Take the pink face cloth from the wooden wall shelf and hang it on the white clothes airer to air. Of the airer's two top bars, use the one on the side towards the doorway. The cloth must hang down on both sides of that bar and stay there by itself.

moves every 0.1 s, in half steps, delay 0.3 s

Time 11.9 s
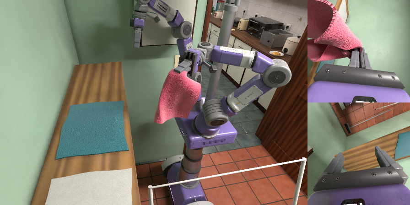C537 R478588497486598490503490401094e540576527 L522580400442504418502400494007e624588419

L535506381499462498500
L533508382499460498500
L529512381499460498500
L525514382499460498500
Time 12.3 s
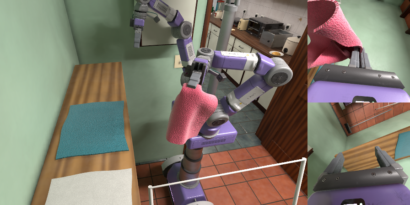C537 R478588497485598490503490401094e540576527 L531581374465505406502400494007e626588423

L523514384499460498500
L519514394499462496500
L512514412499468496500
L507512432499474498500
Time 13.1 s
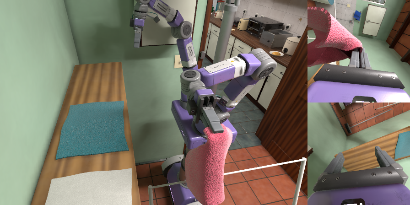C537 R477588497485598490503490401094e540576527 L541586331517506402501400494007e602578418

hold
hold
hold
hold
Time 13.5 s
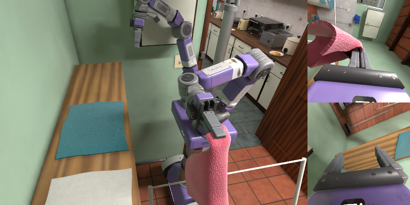C537 R478588497486598490503490401094e540576527 L541587329520506402501400494007e598577416

hold
L499516498502500501500
L499536498504500501500
L499558498509500502500
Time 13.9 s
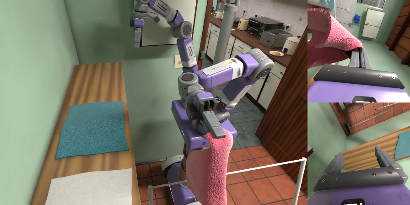C537 R477588497486598490503490401094e540576527 L541587329520506402501400494007e598577416

L498576499513500503500
L497596505518500504500
L497606513520500505500
L495606528524500504500
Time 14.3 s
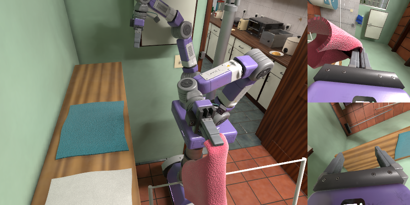C537 R478588497486598490503490401094e540576527 L541596329520511403502401490007e598577415

L491600546524500506500
L486588566524500504500
L485578576522500505500
L486578574522500505500
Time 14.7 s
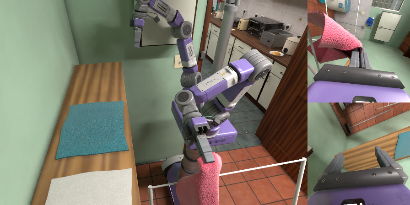C537 R478588497486598490503490400094e540576527 L540618333519526405505403475007e595577413

L489584561522500505500
L494588539519500503500
L497586519517500502500
L500578506513500503500
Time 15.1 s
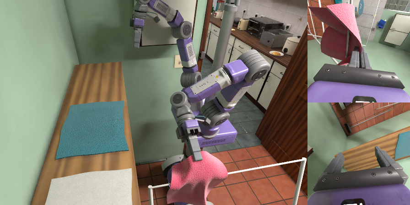C537 R477588497486598490503490401094e540576527 L538635348518540410508409460007e593577412

L501570502511500501500
L500556500506500500500
L500544500504500501500
L499530498504500501500
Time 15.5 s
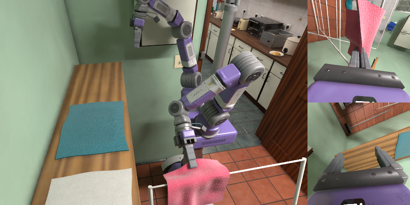C537 R477588497486598490503490401094e540576527 L537653352517550415510413451007e586577409

L499522498
hold
hold
hold
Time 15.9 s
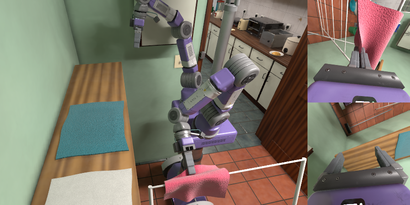C537 R477588497486598490503490401094e540576527 L537661352517553417510415448007e580578406

hold
hold
L500500500500500500521
hold
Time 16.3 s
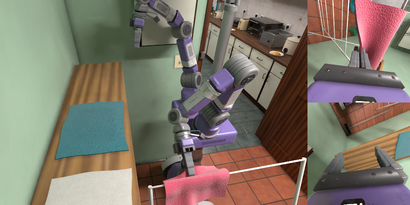C537 R477588497486598490503490401094e540576527 L537662352517553417510415448007e579578405

hold
hold
hold
hold
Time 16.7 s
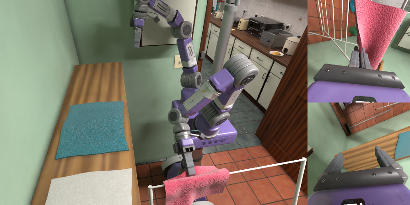C537 R477588497486598490503490401094e540576527 L537662352517553417510415448007e579578405

L501500502501500502506
L497496513
L495492526500500500512
L491488536
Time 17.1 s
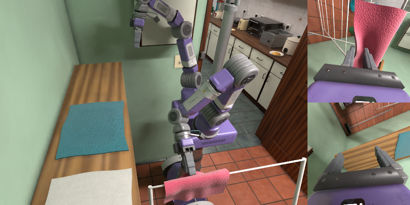C537 R477588497486598490503490401094e540576527 L537662352517553417510415448033e579578405

L488486540502500499515
L485486543
L484486540500500500510
L485488531
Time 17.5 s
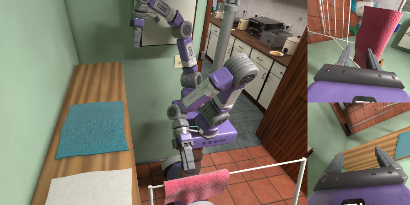C537 R477588497486598490503490401094e540576527 L535660357517553417511415448053e580578406

L489492521
hold
L499500502
hold
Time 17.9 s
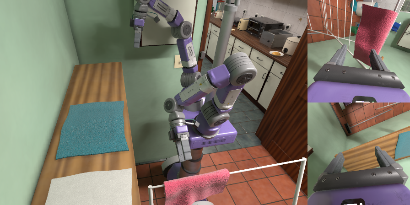C537 R477588497486598490503490400094e540576527 L532657365517553417511415448070e579577407

hold
hold
hold
hold
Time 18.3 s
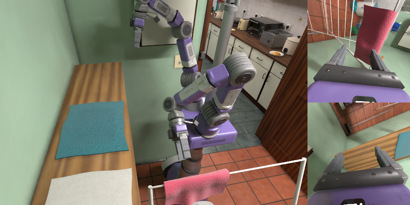C537 R477588497486598490503490401094e540576527 L532657366517553417510415448070e578577407

hold
hold
hold
hold
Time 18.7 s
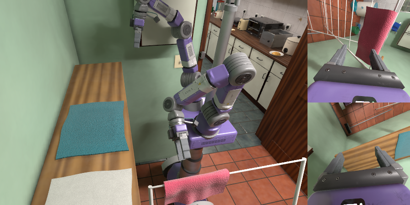C537 R477588497486598490503490401094e540576527 L532657366517553417510415448070e578577407

hold
hold
hold
hold
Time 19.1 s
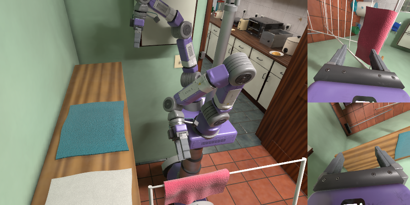C537 R477588497486598490503490401094e540576527 L532657366517553417510415448070e579577407

hold
hold
hold
hold
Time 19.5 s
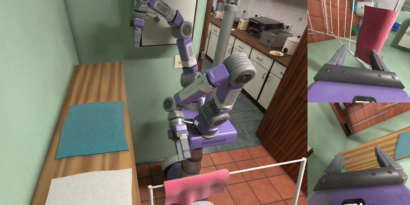C537 R477588497486598490503490401094e540576527 L532657366517553417510415448070e579577407

hold
hold
hold
hold
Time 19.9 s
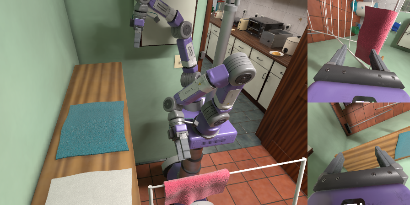C537 R477588497486598490503490401094e540576527 L532657366517553417510415448070e579577407

done
